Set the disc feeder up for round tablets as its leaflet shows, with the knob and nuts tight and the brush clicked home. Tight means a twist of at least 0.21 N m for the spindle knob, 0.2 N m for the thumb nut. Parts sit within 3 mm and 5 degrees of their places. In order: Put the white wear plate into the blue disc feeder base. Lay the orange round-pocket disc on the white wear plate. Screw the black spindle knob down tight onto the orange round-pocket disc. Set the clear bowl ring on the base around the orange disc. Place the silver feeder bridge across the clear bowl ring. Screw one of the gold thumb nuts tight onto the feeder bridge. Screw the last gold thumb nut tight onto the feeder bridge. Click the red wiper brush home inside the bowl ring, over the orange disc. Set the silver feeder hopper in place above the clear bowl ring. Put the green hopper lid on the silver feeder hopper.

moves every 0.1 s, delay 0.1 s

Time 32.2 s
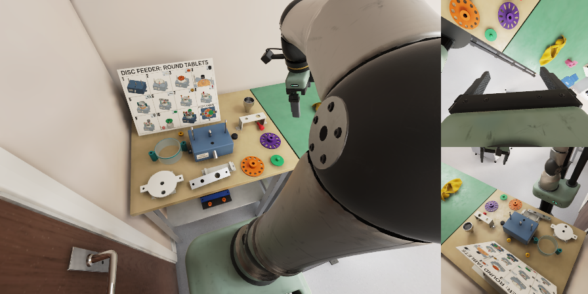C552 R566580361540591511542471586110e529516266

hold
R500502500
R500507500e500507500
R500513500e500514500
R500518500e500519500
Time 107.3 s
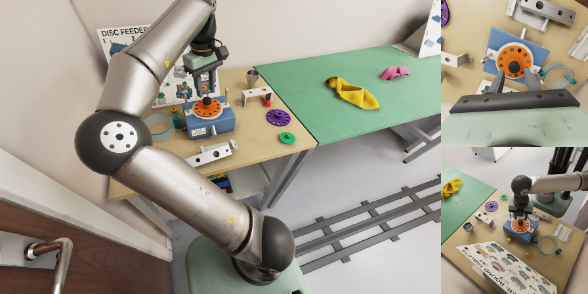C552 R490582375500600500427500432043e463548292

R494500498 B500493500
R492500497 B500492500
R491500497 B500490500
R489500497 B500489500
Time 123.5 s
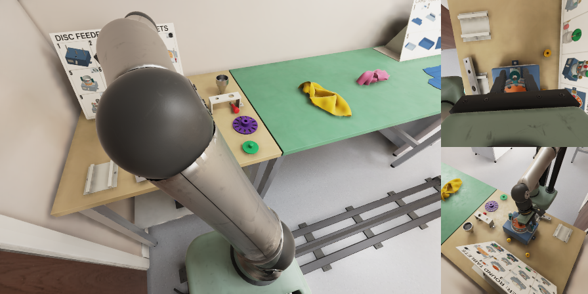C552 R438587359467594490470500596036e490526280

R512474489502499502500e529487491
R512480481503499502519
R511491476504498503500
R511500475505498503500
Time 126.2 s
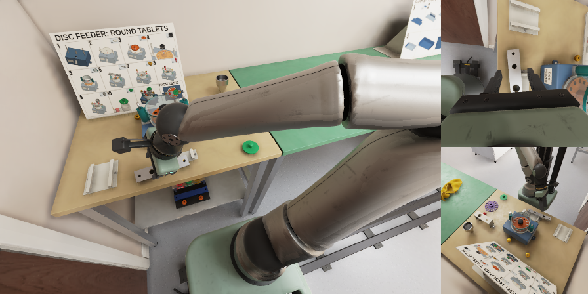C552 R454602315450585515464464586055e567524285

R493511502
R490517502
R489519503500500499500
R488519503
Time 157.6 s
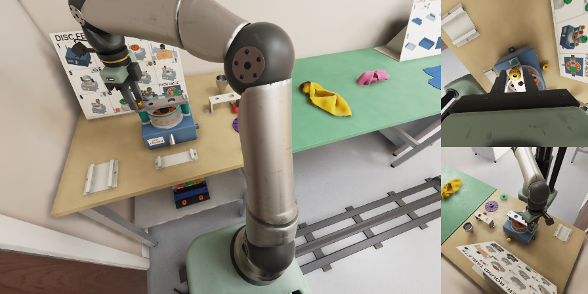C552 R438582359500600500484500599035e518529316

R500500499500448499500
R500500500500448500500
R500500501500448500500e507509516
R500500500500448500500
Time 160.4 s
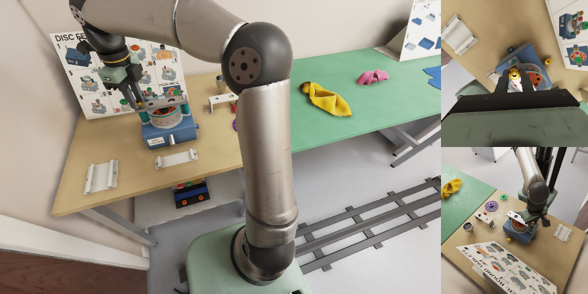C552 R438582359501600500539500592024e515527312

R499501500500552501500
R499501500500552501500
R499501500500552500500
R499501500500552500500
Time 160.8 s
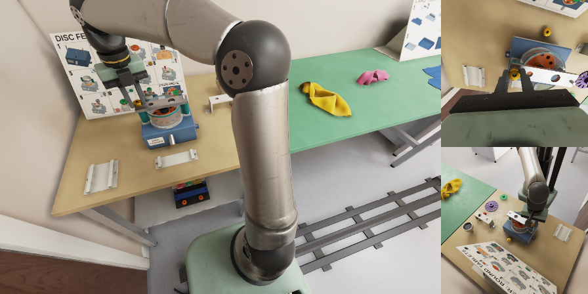C552 R438582359500600500593500536024e513526308

R499501500500552500500
R499501500500552500500
R499501500500552500500e497499495
R499501500500552500500
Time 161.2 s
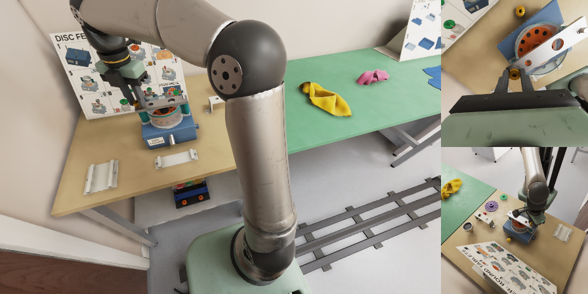C552 R438582359500600500587500450024e511525305

R499501500500552500500
R499501500501552500500
R499501500501552500500
R499501500500552500500
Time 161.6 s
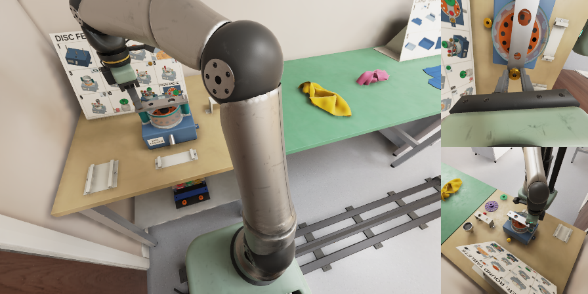C552 R438582359500600500534500406024e509525302

R499501500500552500500
R499501500500541500500
R499501500500519500500
hold
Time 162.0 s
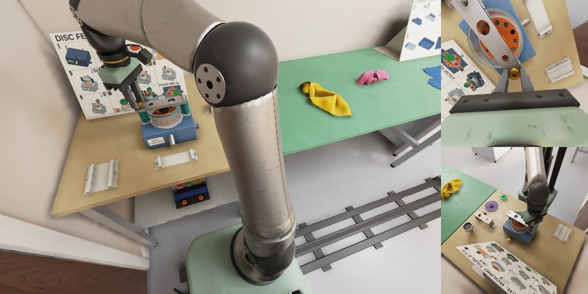C552 R438582359500600500478500402024e507524301

hold
R499501500500500500512
hold
hold
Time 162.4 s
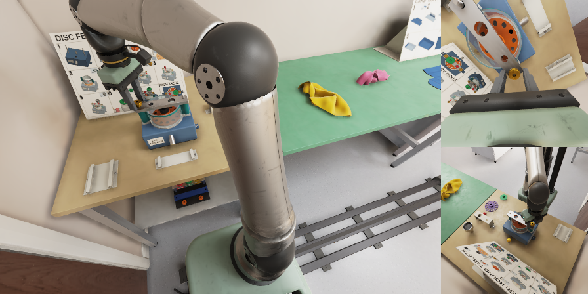C552 R438582359500600500477500403036e507524301

hold
R500500500500496500500
R500500500500477500500e505501504
R500500500500458500500
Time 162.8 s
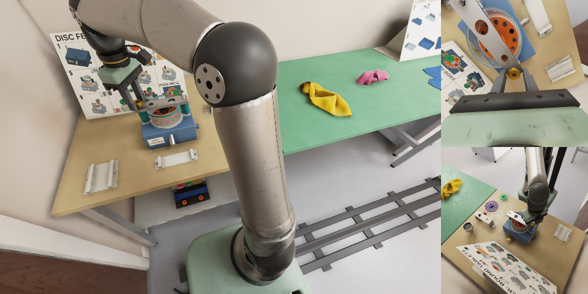C552 R438582359500600500493500400036e508525302

R501500500500450500500
R500500499500448500500
R500500500500448500500
R500500501500448500500
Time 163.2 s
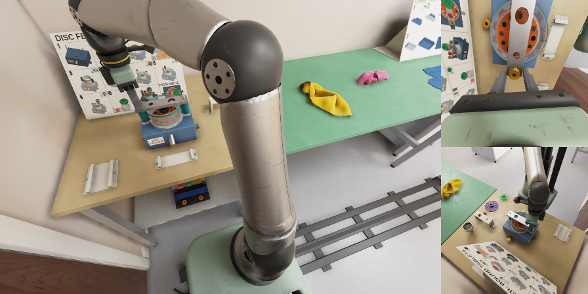C552 R438582359500600500565500424036e510525303

R500500500500448500500
R500500500499448500500
R500500500499448500500e506503510
R500500500500448500500
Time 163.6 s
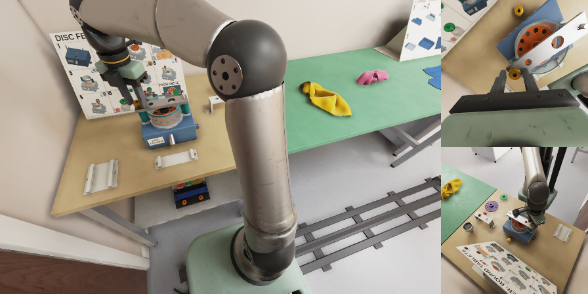C552 R438582359500600500600500493036e512526306

R500500500500448500500
R500500500500448500500
R500500500500448500500
R500500500500448500500
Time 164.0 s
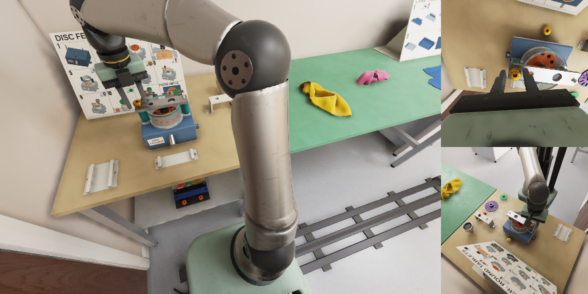C552 R438582359500600500574500567036e514526309

R500501500500448499500e506504511
R500500500500448500500
R500500500500448500500
R500500500500448500500
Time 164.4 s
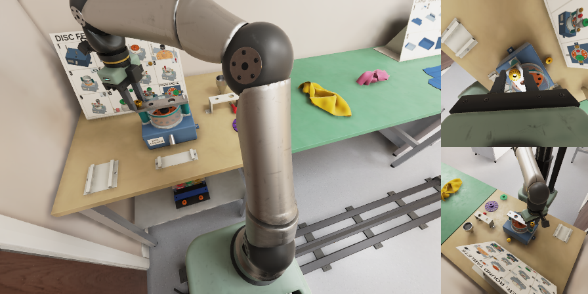C552 R438582359500600500504500600036e516528314

R500500500500448500500e507507513
R500500500500448500500
R500500500500448500500
R500500500500448500500
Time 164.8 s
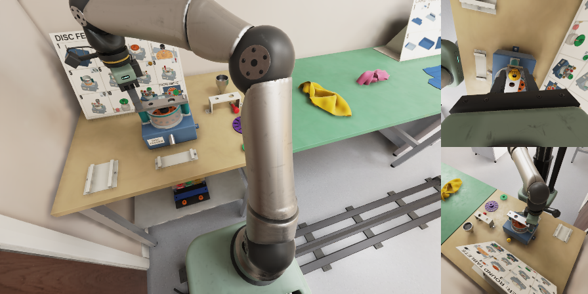C552 R438582359500600500424500565036e519531319

R500500500500448500500
R500500500500448500500e506510517
R500500500500448500500
R500501500500452500500
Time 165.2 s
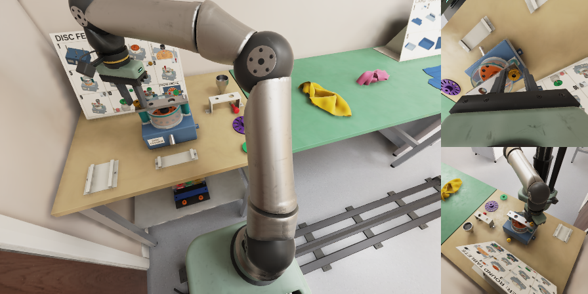C552 R438582359500600500400500501036e522535326

R500500500500470500500
R500500500
hold
hold
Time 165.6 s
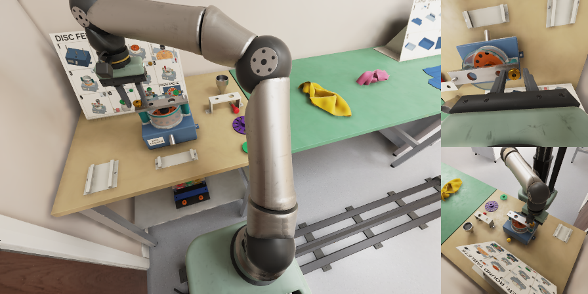C552 R438582359500600500403500475036e522537328

R500500500500500500464
hold
hold
R499500500
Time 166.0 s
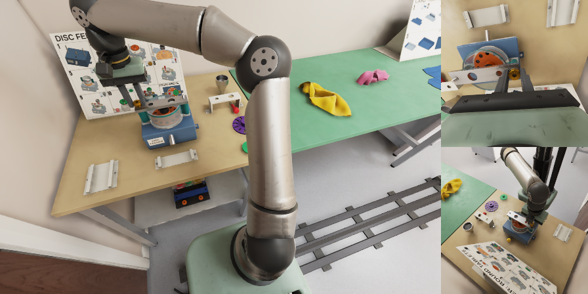C552 R438582359500600500403500475024e522537328

R499500500500504500500
R499500500500522500500
R499500500500542500500e497493489
R499500500500551500500
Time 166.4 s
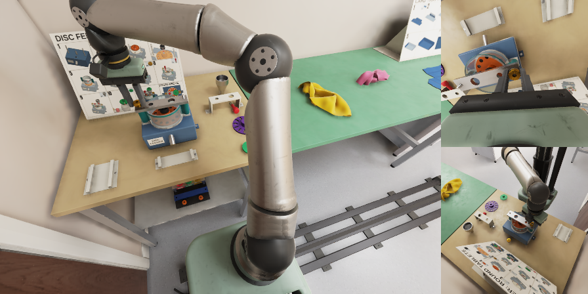C552 R438582359500600500400500508024e521535325

R499500500501552500500
R499500500501552500500
R499500500500552500500
R499501500500552501500
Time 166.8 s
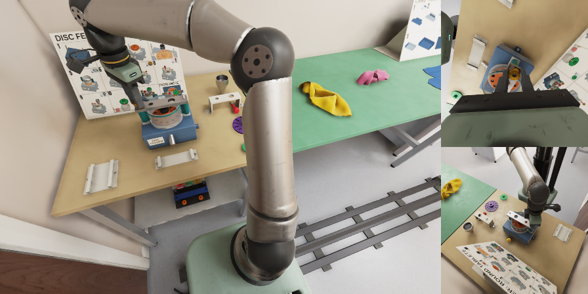C552 R438582359500600500436500577024e518531318

R499501500500552500500e495494489
R499501500500552500500
R499501500500552500500
R499501500500552500500
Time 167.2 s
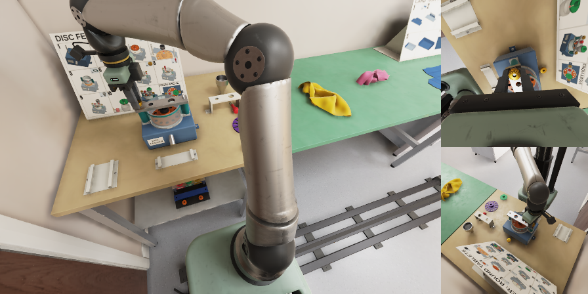C552 R438583359500600500510500599024e516528313

R499501500501552500500
R499501500501552500500e496497492
R499501499500552500500
R499501499500552500500
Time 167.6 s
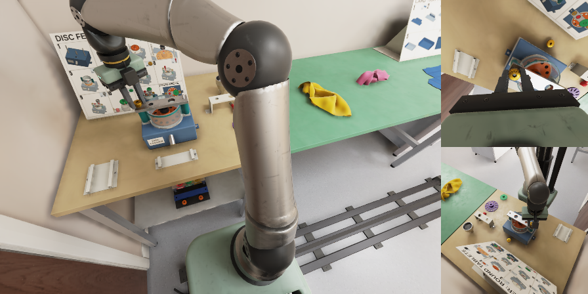C552 R438583359500600500578500562024e513526309

R499501499500552500500
R499501499500552500500
R499501499500552500500
R499501499500552500500
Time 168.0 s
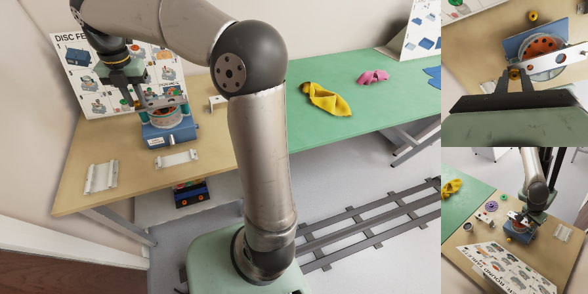C552 R438583359500600500599500487024e511525306

R499501499500552500500
R499501499500552500500e498499496
R499501499500552500500
R499501499501552500500
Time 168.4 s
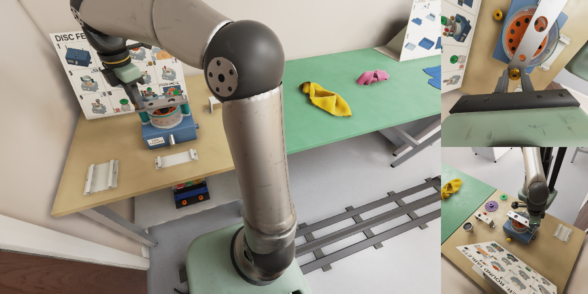C552 R438583359500600500560499420024e509525304

R499501499501552500500
R499501499500552501500
R499501500500548501500
R499501500500530500500
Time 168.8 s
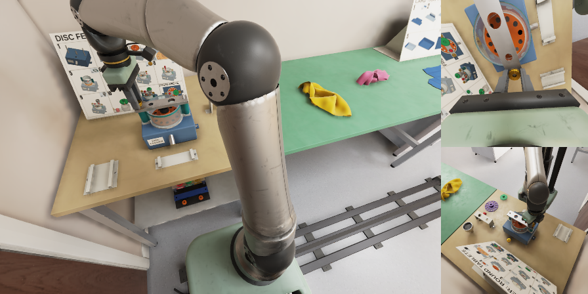C552 R438583359500600500487500401024e508524301

hold
hold
R499501500500500500500
hold
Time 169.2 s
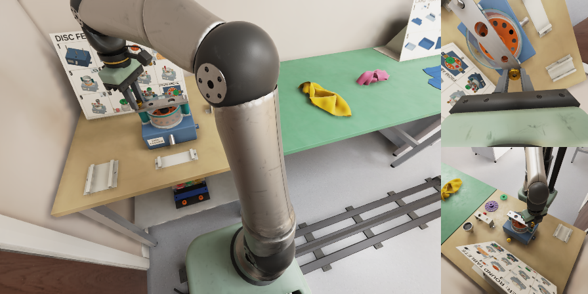C552 R438583359500600500477500403024e507524301

hold
R499501500500499500512
hold
hold
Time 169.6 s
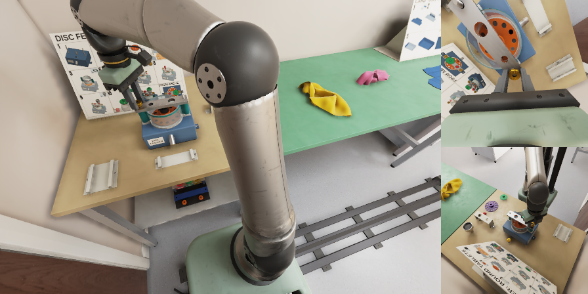C552 R438583359500600500478500403036e507524301

R500500500
R500500500500496500500
R500500500500478500500
R501500500500458500500
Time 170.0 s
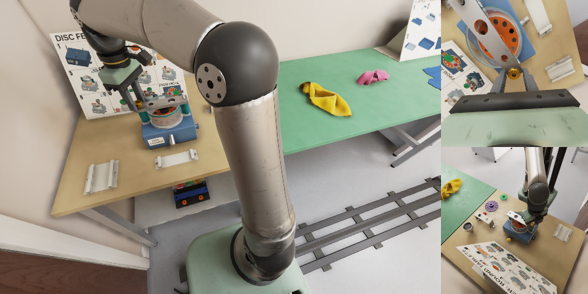C552 R438583359500600500492500400036e508524301

R500500500500449500500
R500500500500448500500e506502507
R500500500500448500500
R500500500500448500500
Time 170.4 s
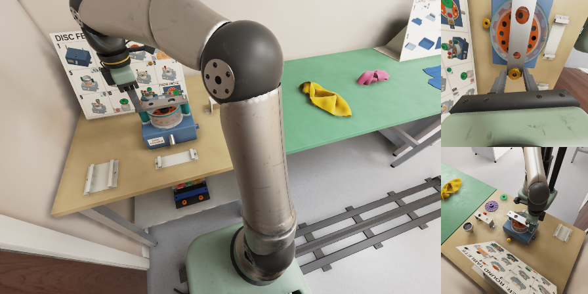C552 R438583359500600500565500424036e510525304

R500500500500448500500
R500500500500448500500
R500500500500448500500
R500500500500448499500
